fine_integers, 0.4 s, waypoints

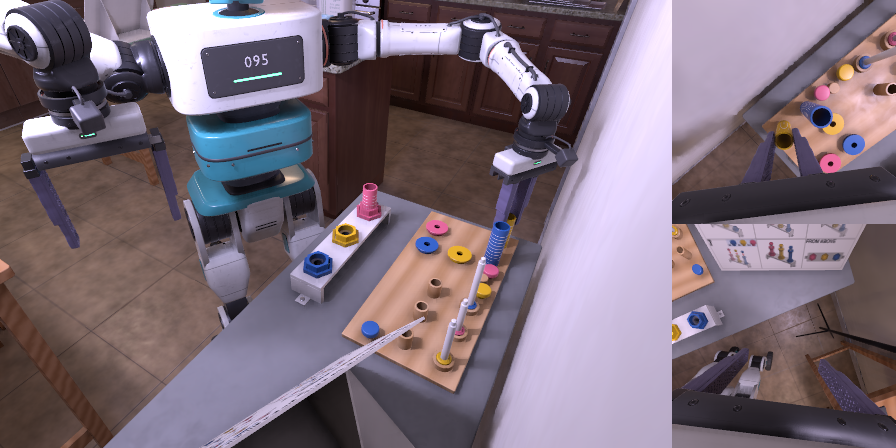R 393 -299 247, 0 0 -100, 0 -100 0, 128. L 507 399 80, 0 0 -100, -2 -100 0, 31. Base. Camera 960 -245 626, -69 36 -62, 46 89 0
39291,-29896,24709,31415,-20,7,12800,50660,39890,8002,31378,-260,70,3104,0,0,0

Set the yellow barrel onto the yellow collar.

39290,-29897,24710,31416,-20,8,12800,50498,39592,11275,31383,-123,59,32,-8,-1,3
